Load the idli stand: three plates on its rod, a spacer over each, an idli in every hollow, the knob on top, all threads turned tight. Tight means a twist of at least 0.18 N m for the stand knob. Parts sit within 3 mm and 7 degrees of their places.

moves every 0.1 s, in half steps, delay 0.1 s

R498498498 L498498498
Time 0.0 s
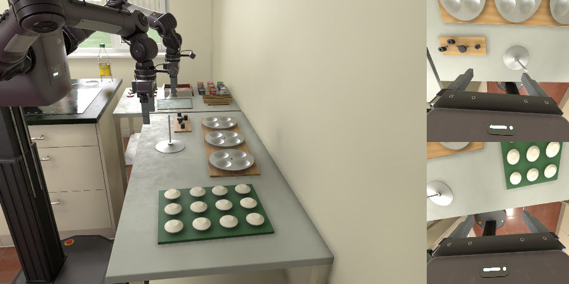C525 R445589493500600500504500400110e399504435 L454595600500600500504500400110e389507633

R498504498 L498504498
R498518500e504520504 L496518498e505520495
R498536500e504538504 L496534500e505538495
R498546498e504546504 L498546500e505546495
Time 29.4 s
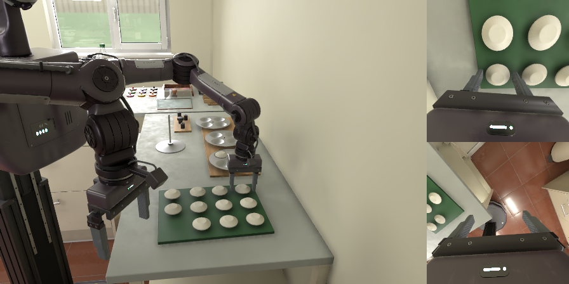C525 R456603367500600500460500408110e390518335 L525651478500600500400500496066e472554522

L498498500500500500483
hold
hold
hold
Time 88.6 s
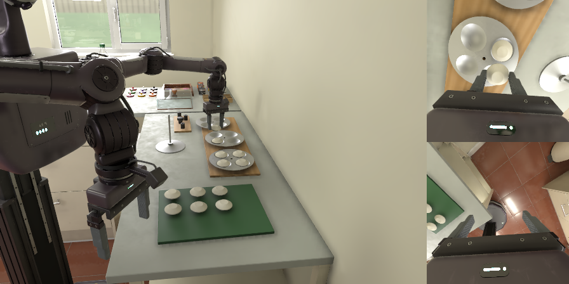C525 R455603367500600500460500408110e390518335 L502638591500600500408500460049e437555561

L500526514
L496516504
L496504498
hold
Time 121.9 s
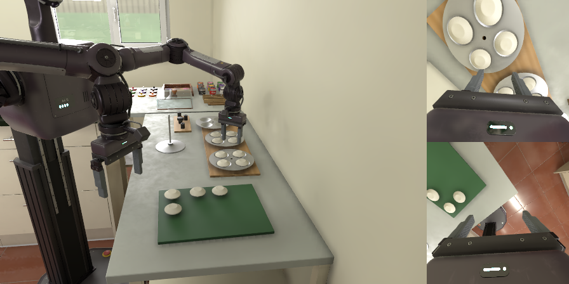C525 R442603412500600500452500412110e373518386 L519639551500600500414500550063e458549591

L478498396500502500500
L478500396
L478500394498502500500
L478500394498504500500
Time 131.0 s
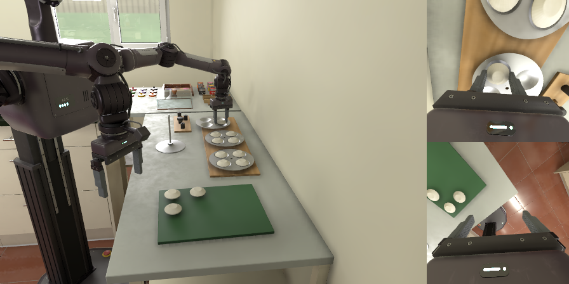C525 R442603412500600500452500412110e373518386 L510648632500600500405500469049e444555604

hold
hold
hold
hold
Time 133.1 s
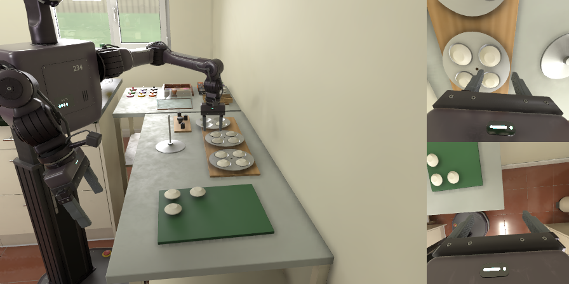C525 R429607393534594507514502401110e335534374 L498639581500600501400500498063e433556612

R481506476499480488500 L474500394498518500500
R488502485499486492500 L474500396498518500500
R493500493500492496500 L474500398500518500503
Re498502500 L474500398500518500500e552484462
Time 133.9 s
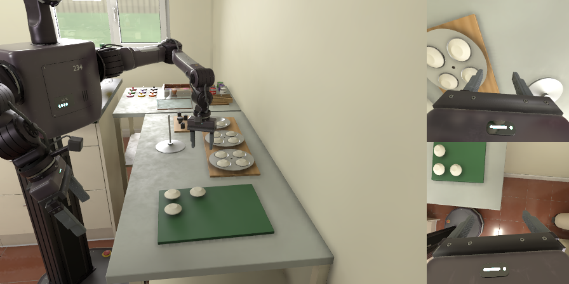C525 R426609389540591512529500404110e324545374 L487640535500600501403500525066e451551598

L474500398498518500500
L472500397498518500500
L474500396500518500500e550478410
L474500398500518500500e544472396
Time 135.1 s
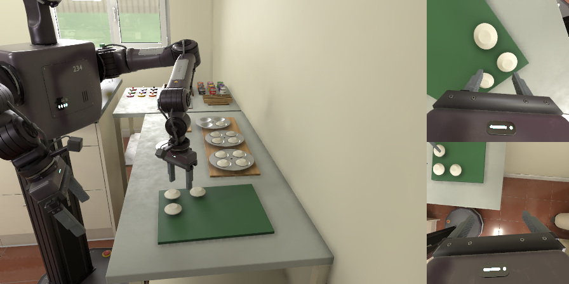C525 R426609389540591512528500404110e324545374 L470640467500600501422499562066e473544538

L478506412498516500500
L485516439498510500500
L490526469500506498500
L497524490
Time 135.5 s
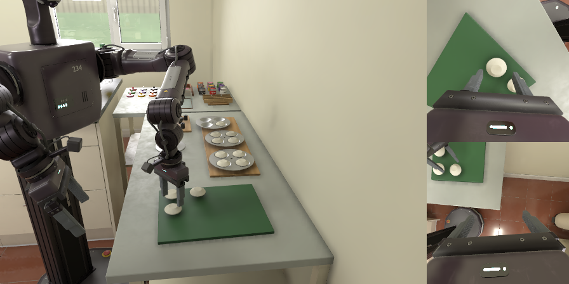C525 R426609388540591512528500404110e324545374 L466643450500600501428499570066e469547520

L500514500
L500506504498500500500
hold
L498498504
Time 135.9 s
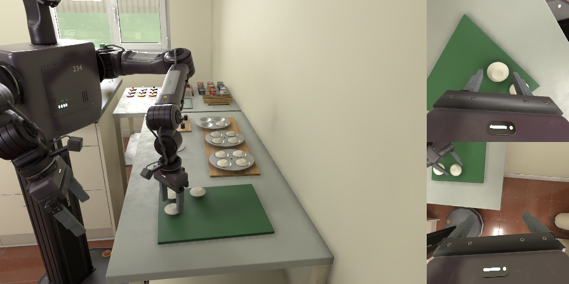C525 R426609389540591512529500404110e324545374 L466646449500600500429500570066e468549517

R498498502
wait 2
R498496504 L500498504
R499496506 L503500506
L501500506
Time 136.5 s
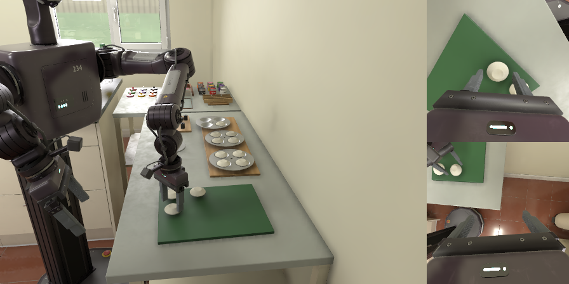C525 R426608389540591512528500404110e324545374 L467646449500600500429500570066e469549518

R498498504
hold
hold
L498502504e497496494
L498508504
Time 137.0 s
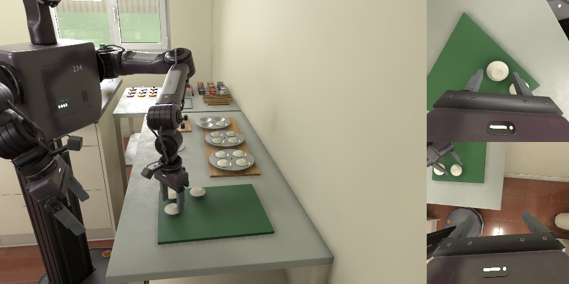C525 R426608389540591512528500404110e324545374 L467647449500600500429500570066e469549518

L500518502
L500526502
L498520502
L498510502
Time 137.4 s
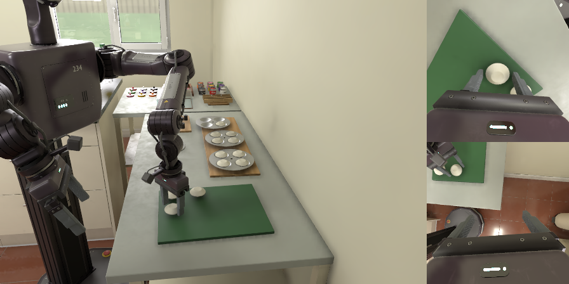C525 R426608389540591512528500404110e324545374 L467651449500600500429500570066e468550517

L498504504
hold
hold
L500498502500500500483
hold
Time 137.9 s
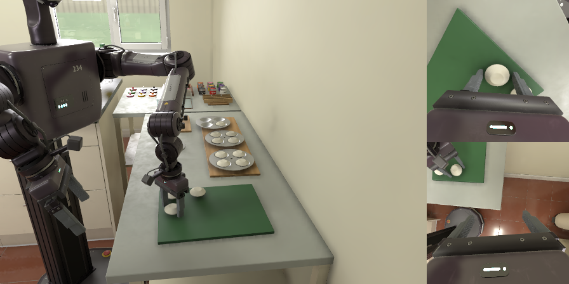C525 R426608389540591512528500404110e324545374 L466652450500600500429500570066e468551517

hold
hold
hold
hold
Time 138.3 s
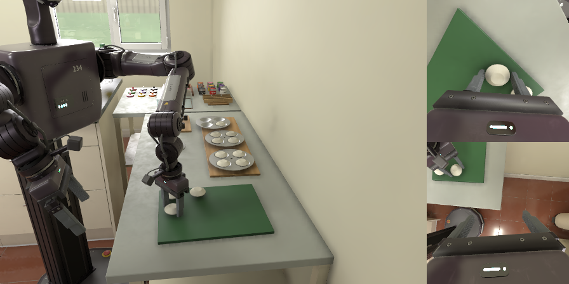C525 R426608389540591512528500404110e324545374 L467652449500600501429500570052e468551517

hold
L498494504
L498488504
L500468504
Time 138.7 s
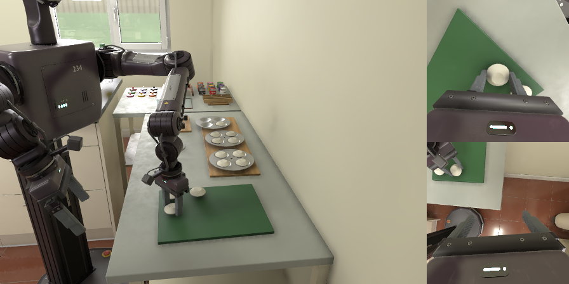C525 R426608389540591512528500404110e324545374 L467651450500600501429500570049e468551517

L501450510500498500500
L502446534500494500500e508464531
L505454564500488500500e513454557
L509472592500484500500e515464579
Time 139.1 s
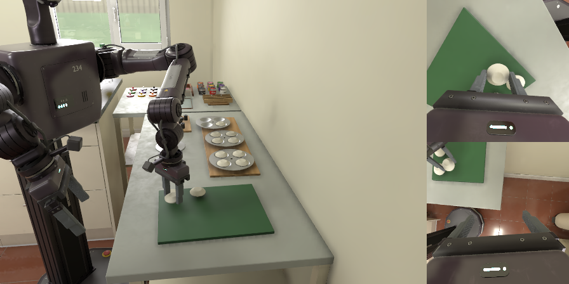C525 R426608389540591512528500404110e324545374 L467642454500600500427500568049e470546521

L510488606500480500500e515482591
L511498611500480500500
L511498611500480500500
L511498611500480502500
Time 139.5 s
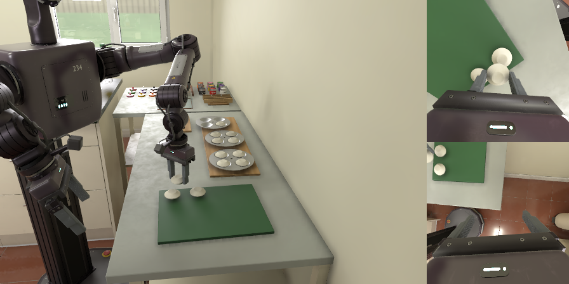C525 R426608389540591512529500404110e324545374 L470639477501600500418501557049e473540542

L511498609500480502500
L511498609500480500500e478502603
L511498609502480500500e471502596
L511498609502480500500e463512597
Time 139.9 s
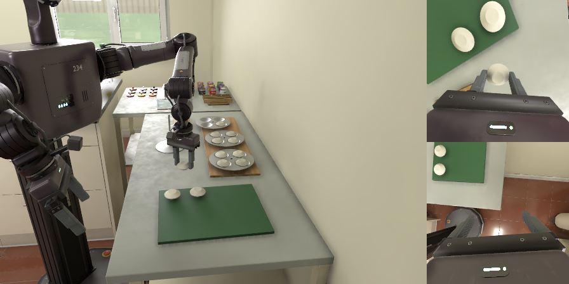C525 R426608389540591512528500404110e324545374 L472639501500600500410500543049e470541566

R498498502 L511498609500480500500e452516602
L513498609500480500500e443522599
L511498609502480500500e438532590
L511498609502480500500e431534583
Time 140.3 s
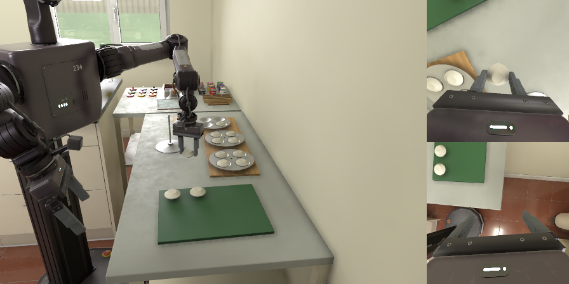C525 R426608389540591512529500404110e324545374 L475638524500600500404500529049e459545589

L511498608500480500500
L511498608500480500500
L510498604500480500500
L508498584502484500500
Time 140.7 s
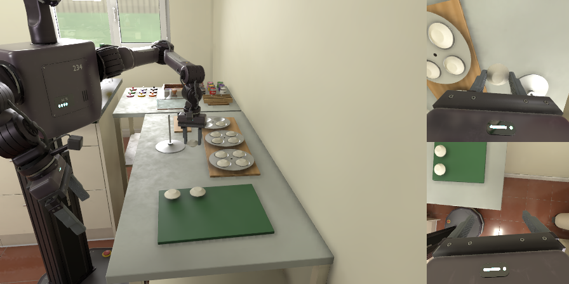C525 R426608389540591512528500404110e324545374 L478638548500600500401500514049e441553607

Re504498502 L507498562502490500500e464506520
L506498552502490500500e474496515
L504498552502490500500e470496516
L506498570500486498500e464494518
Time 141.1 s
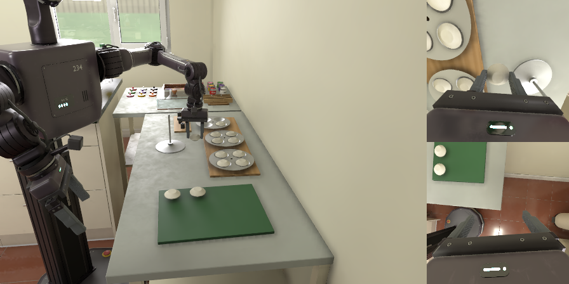C525 R426608389540591512528500404110e324544374 L479638562500600500400500505049e430556613

L507498594500482500500e454488519
Re502496500 L509498608500480500500e455478515
L511498608500480500500e463468510
L511498608502480500500e476466505
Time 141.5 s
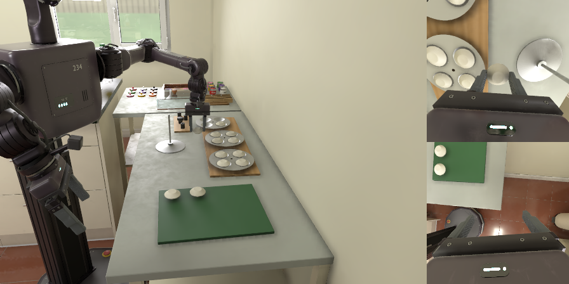C525 R426608390540591512528500404110e324544374 L481638583500600500400500491049e420553617

L512496605502480498500e480460502
L512496605500480498500e488460499
L509498608500480500500e500468496
L511498608500480500500
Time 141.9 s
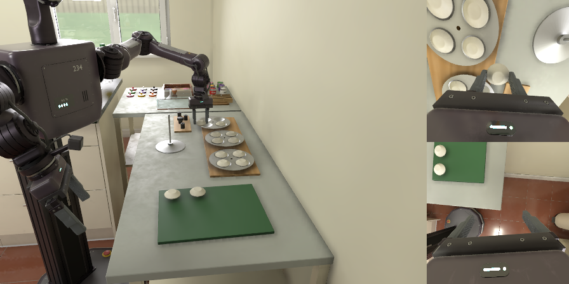C525 R426608389540591512528500404110e324544374 L484638606500600500403500476049e416545617

L511498608502480500500
L511498608502480500500
L510496606500480498500
L508498602500482498500
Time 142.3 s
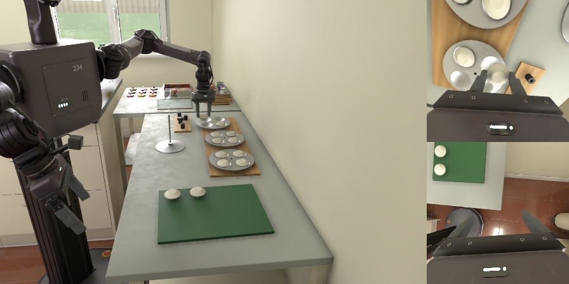C525 R426608390540591512528500404110e324544374 L487638630500600500408500462049e418543616

L507502596502482500500
L504514570502486500500
L503528540502492500500
L500526516
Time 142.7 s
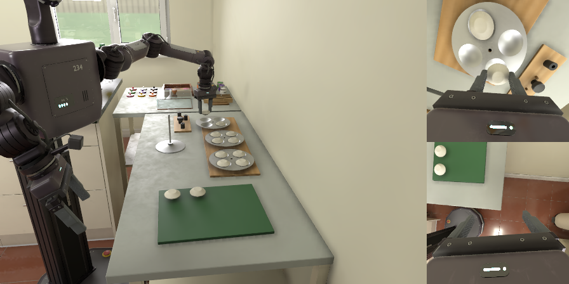C525 R426608390540591512528500404110e324544374 L489640648500600500413500451049e426547614

L496514504
L496504500
hold
hold
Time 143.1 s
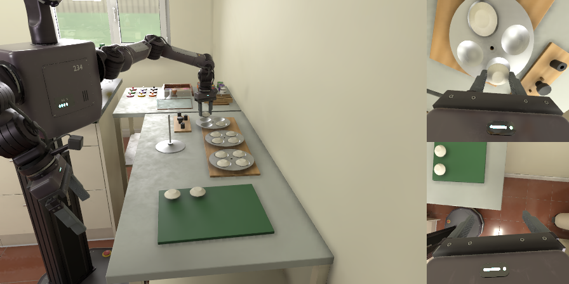C525 R426608389540591512528500404110e324544374 L489643649500600500413500451049e429548613

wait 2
L498498498
L496498496
L495498495
hold
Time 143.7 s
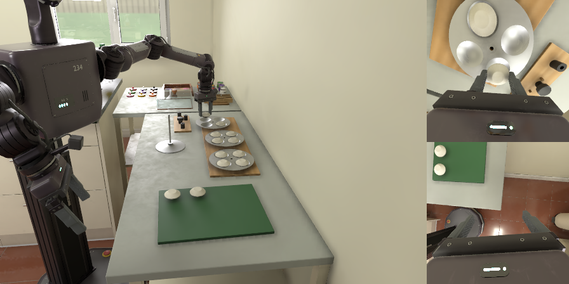C525 R426608390540591512528500404110e324544374 L489644649500600501413500451049e428548614

hold
L498502500
L500508500
L500516500
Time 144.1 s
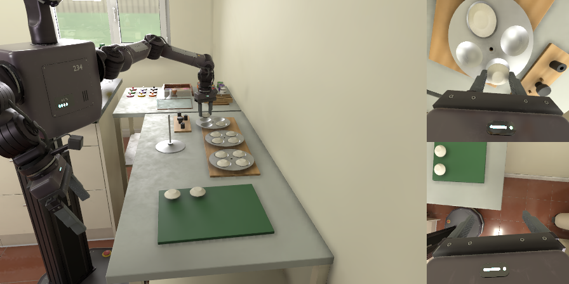C525 R426608390540591512528500404110e324544374 L489644649500600501413500451049e428548614

L498522498
L498520498
L498512498500500500514
hold
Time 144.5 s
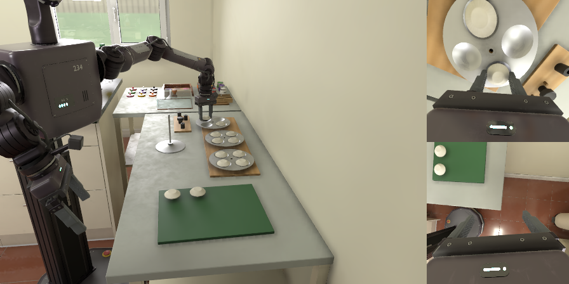C525 R426608390540591512528500404110e324544374 L489649649500600500413500451049e430550613

hold
L498498500
hold
hold
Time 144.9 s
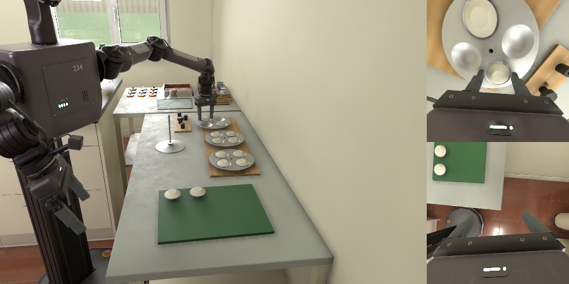C525 R426608390540591512528500404110e324544374 L490649649500600500413500451063e430550613

hold
L498494498
L496486498
L496468498
L496448498
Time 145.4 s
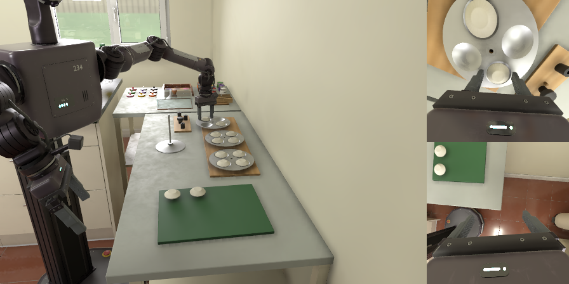C525 R426608390540591512528500404110e324544374 L490648649500600500413500451063e430550613

L498424498
L498404500
L496394498e492466499
L496392498e497456494
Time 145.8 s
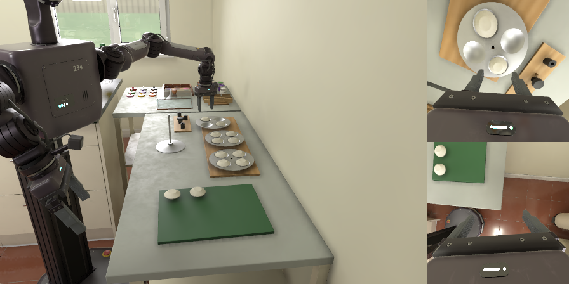C525 R426608390540591512528500404110e324544374 L490633649500600501413500451063e426546614

L496398498e503444488
L498406498e508434479
L498420496e511440477
L498436496e510454479
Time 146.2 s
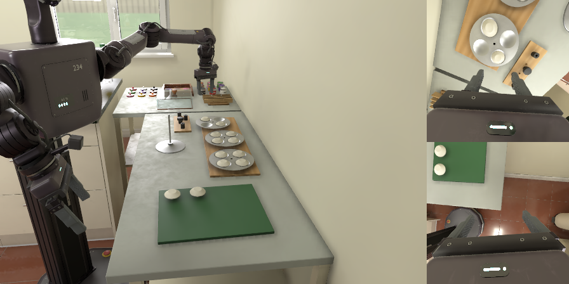C525 R426608390540591512528500404110e324544374 L489610649500600501413500451063e426533612

L498458498e506470485
L498478500e507482489
hold
L496496500
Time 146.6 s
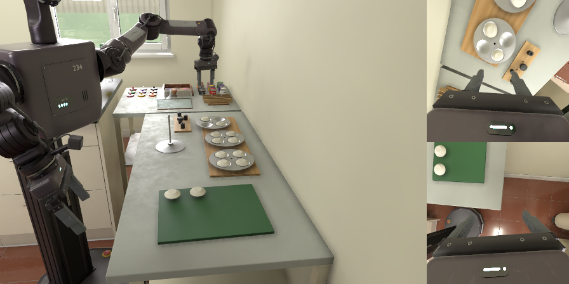C525 R426608389540591512528500404110e324544374 L490601648500600501413500451063e428526608

hold
hold
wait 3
L496500498
hold
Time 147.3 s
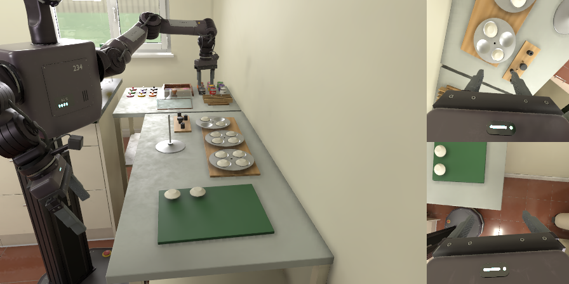C525 R426608390540591512528500404110e324544374 L490601649500600500413500451063e428525608

hold
hold
B498502502
B492512507
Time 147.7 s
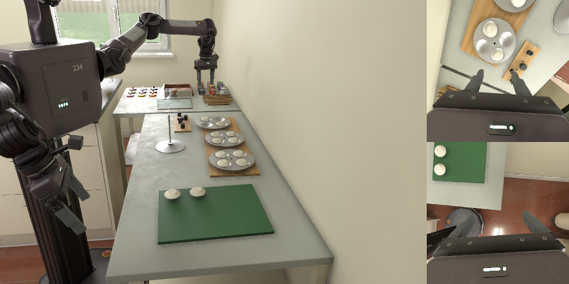C525 R426608390540591512529500404110e324544374 L489601649500600500413500451063e427525608

B484525515
B477535522
L496508519 B474539525
B476535522
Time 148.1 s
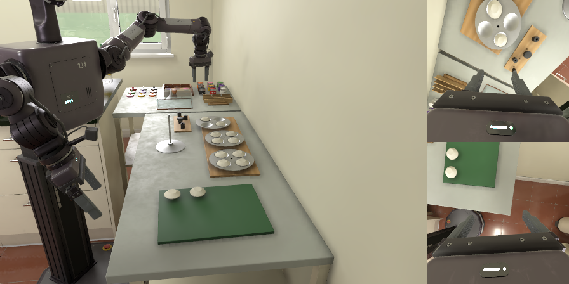C525 R430608406540591514533500406110e328544384 L480600668500600501416500446063e422525622

B484524515
hold
hold
hold
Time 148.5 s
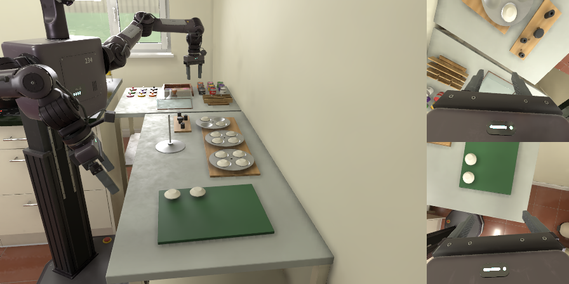C525 R433607422539591514537499407110e333544396 L473601686500600500418500443063e414525638

hold
hold
hold
hold
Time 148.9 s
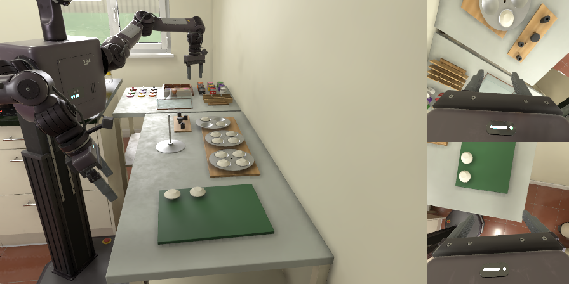C525 R433608419539591515537500407110e333544395 L474601682499600501418500443063e415525637

hold
hold
hold
hold
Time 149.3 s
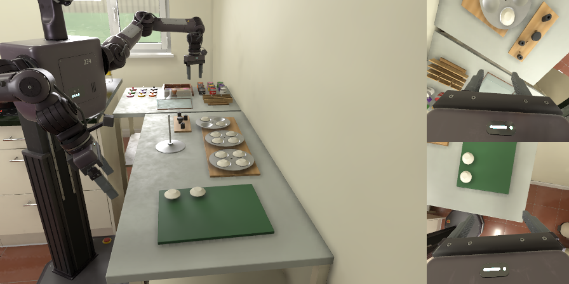C525 R433608419539591515537500407110e333544395 L473601683500600501418500443063e415525637

L496502500
L498506498496500498500
L499506490494502497500
L500508484492502497500
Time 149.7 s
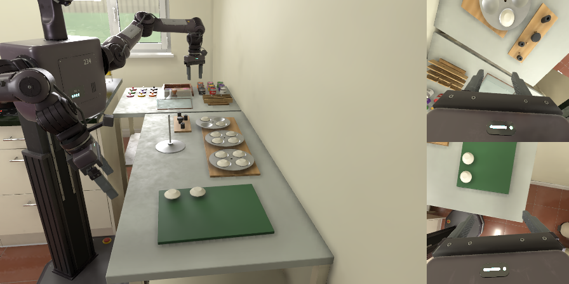C525 R433608420539591515537500407110e333544395 L474602683500600498417499444063e415526637

L503512477489504495500
L505516473487504493500
L508520467483504492500
L510522463481506490500
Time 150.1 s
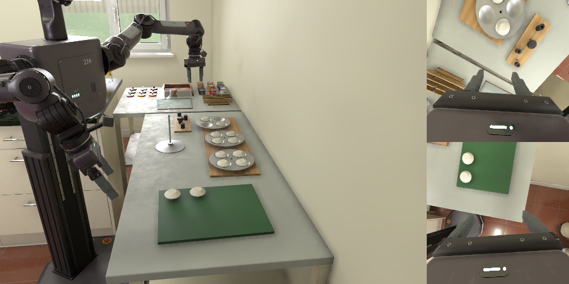C525 R433608419539591515537500407110e333544395 L475605678504599490416498446063e414528639

L513522456479508488500
L518520448476510487500
L521520441474510487500
L525518435472510485500
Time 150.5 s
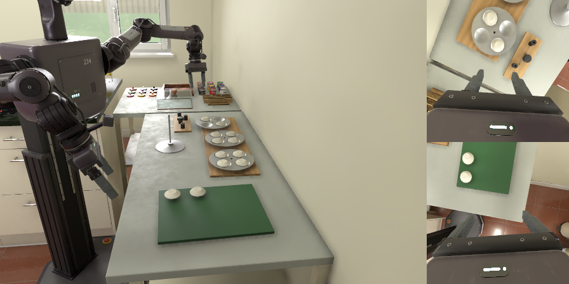C525 R433608419539591515537500407110e333544395 L479610668511595472412497452063e413532641

L528516426470512483500e499538510
L531510420470516481500e503538508
L536502413467516480500e505534505
L537494407467518480500e508532503
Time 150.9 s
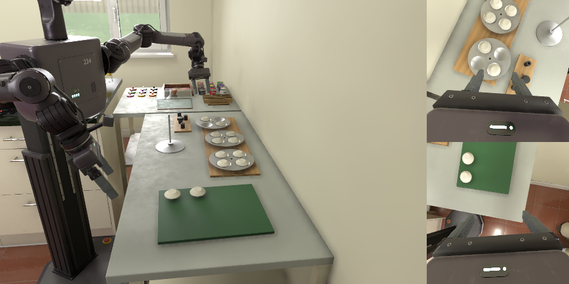C525 R433608419539591515537500407110e333544395 L486614651519585450407498462063e412540643

L541488401465520480500e520536502
L545488386465522480500e528542495
L554492359466526484500e543544489
L560498326473530491500e564548476
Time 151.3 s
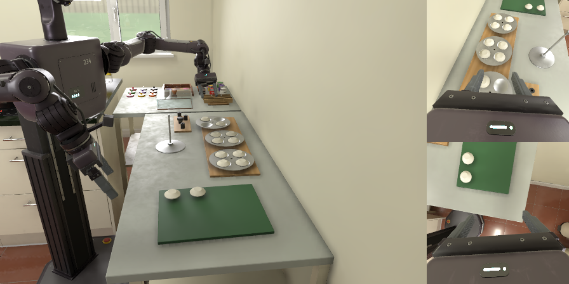C525 R433608419539591515537500407110e333544395 L497612628520565427403505477063e416547643

L558502304480534498500e580542464
L555492284486538502500
L539484284492536503500
L522470294498534498500e581510438
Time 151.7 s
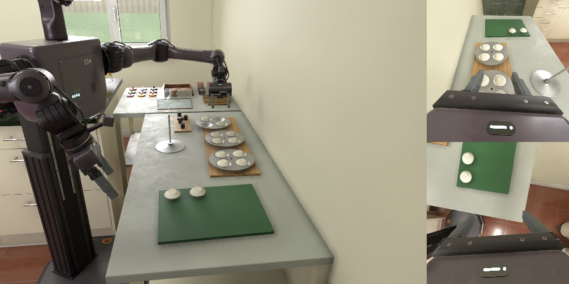C525 R433608419539591515537500407110e333544395 L509612585499554416400503503063e432556635

L507458298501536494500e580498428
L493448303505536493500e581484416
L478448313509534493500e572474413
L464456327513532492500e564470410
